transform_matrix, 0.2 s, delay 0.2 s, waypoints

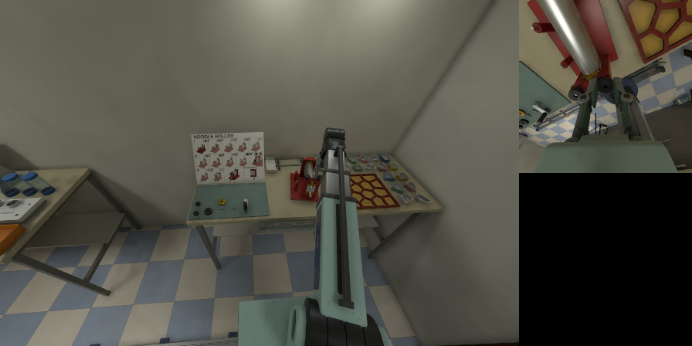R 630 -177 179, 0 0 -100, -51 -86 0, 25. Base. Camera 37 165 791, 72 -5 -69, -6 -100 0
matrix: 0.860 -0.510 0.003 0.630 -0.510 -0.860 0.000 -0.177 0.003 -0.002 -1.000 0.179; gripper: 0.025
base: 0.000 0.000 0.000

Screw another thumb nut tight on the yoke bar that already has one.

matrix: 0.326 -0.945 0.004 0.630 -0.945 -0.326 -0.002 -0.176 0.003 -0.003 -1.000 0.177; gripper: 0.014
